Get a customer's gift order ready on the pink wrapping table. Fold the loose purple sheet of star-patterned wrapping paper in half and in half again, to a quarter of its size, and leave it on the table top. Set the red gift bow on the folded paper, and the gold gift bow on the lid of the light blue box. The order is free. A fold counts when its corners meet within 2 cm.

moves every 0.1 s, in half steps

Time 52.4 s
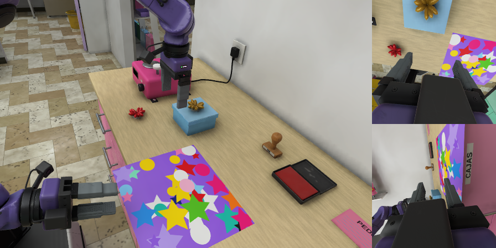C538 R471613325595516528487598488045e390551251 L497594400500600500548500412094e425495398

R495564507524518472500
R495586505517512479500
R496600503
R496584503
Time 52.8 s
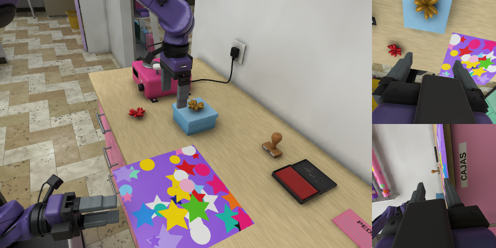C538 R471625326598500521500600500045e392567259 L497594400500600500548500412094e425495398

hold
R498518500
hold
hold
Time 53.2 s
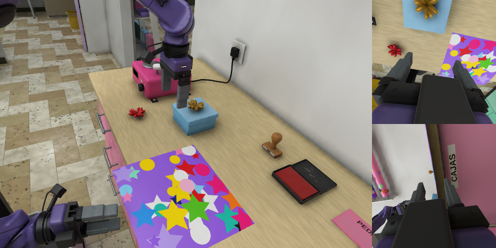C538 R470631326598500521500600500045e392571262 L497593400500600500548500412094e425495398

hold
R523498509
R547498518
R566498525
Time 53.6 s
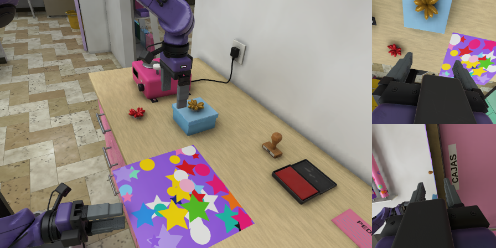C538 R474631328598500521500600500045e393571264 L497593400500600500548500412094e425495398

R567500529
R547500522
R526500513
hold
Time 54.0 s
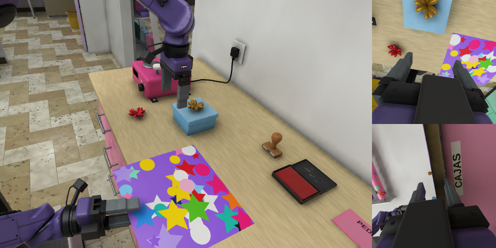C538 R482631331598500521500600500045e396571270 L497594400500600500548500412094e425495398

R500500500500500502460
R500498498500500502460
R500498500500500500460
R500498500500500500488
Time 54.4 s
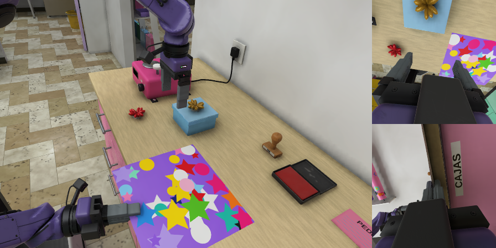C538 R482631331598500521500600500005e396571270 L497594400500600500548500412094e425495398

hold
hold
hold
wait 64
R504480501493500511500
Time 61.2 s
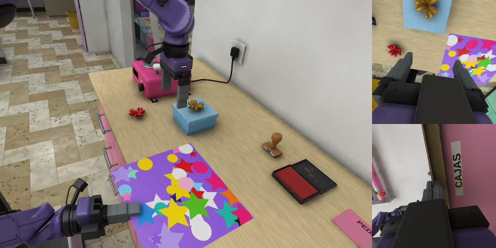C538 R482631331598500521500600500005e396571270 L497594400500600500548500412094e425495398

R506462503485500524500e506448469
R508444503479500535500e508420458
R506442503477500541500
R503438504477500541500
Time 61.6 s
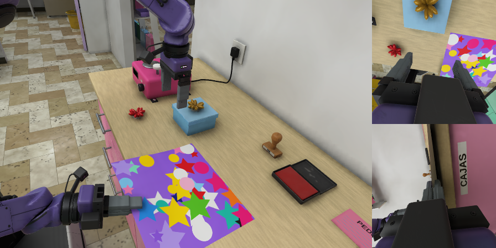C538 R483624331597517520484598491005e398561264 L497594400500600500548500412094e425495398

R500440502477500541500
R496440503477500541500
R496440499477500541500
R492440497477500541500
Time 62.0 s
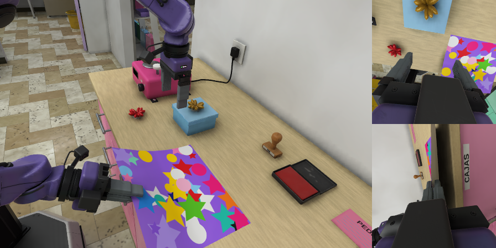C538 R483615331590541516463590479005e400544263 L497594400500600500548500412094e425495398

R489440495477502541500
R487440494478502543500
R487440492478502543500
R487436492478502543500e489396540
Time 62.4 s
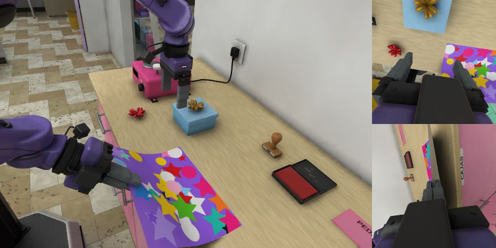C538 R481605330578561509444576468005e400525267 L497594400500600500548500412094e425495398

R487434492477504541500
R485430494477504541500
R483428492477502541500
R481424495478502543500
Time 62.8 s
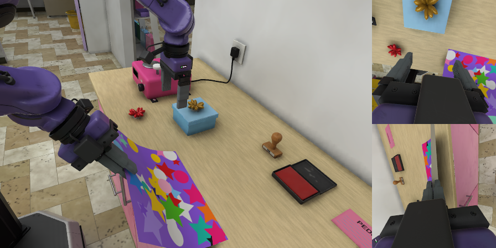C538 R480594329563578499428557461005e397511274 L497594400500600500548500412094e425495398

R479422493478502543500
R477418495480502543500
R475416493480502543500
R475412493480502543500
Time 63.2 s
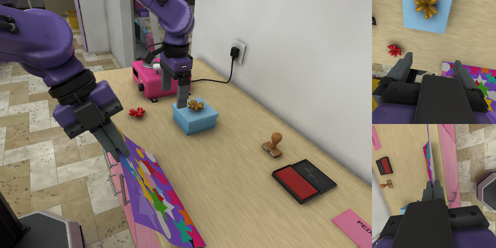C538 R476581328543589488417534456005e395504280 L497594400500600500548500412094e425495398

R475414495479500541500
R481436497484500530500
hold
hold
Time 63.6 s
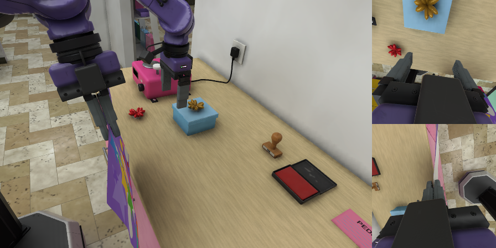C538 R473570327526594479412514454005e395500287 L497594400500600500548500412094e425495398

hold
R500500498
hold
hold
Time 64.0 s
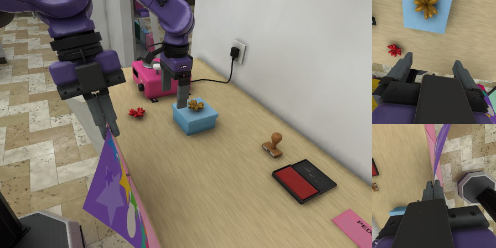C538 R473570327526594479412513454005e395500287 L497594400500600500548500412094e425495398

hold
hold
hold
hold
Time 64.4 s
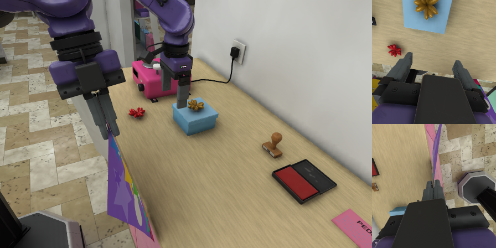C538 R473570327526594479412513454005e395500287 L497594400500600500548500412094e425495398

hold
hold
hold
hold
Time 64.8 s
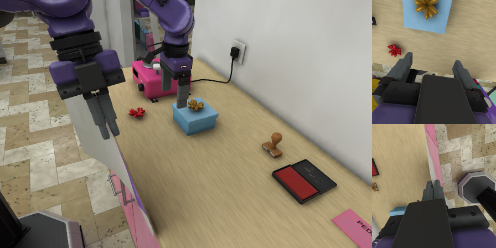C538 R473570327526594479412514454005e395500287 L497594400500600500548500412094e425495398

hold
hold
hold
hold
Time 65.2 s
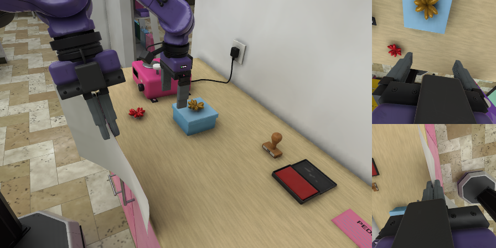C538 R473570327526594479412514454005e395500287 L497594400500600500548500412094e425495398

hold
hold
hold
hold
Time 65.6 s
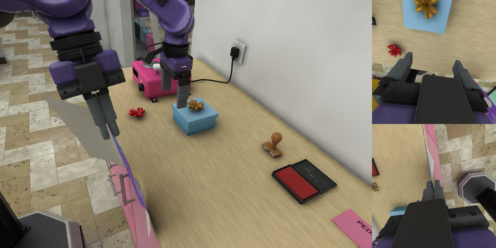C538 R473570327526594479412514454005e395500287 L497594400500600500548500412094e425495398

hold
hold
hold
hold
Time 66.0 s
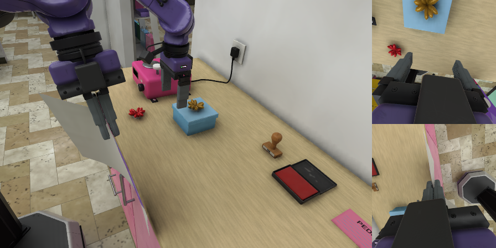C538 R473570327526594479412514454005e395500287 L497594400500600500548500412094e425495398

hold
hold
hold
hold
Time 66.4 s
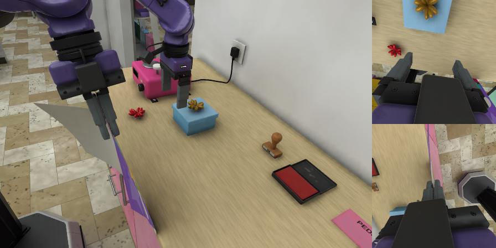C538 R473570327526594479412514454005e395500287 L497594400500600500548500412094e425495398

hold
hold
hold
hold
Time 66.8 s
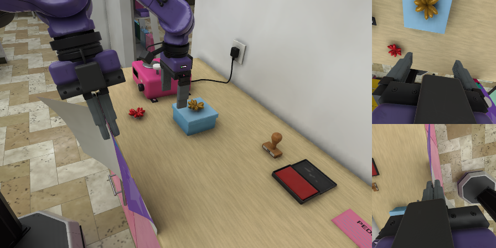C538 R473570327526594479412514454005e395500287 L497594400500600500548500412094e425495398

hold
hold
hold
hold
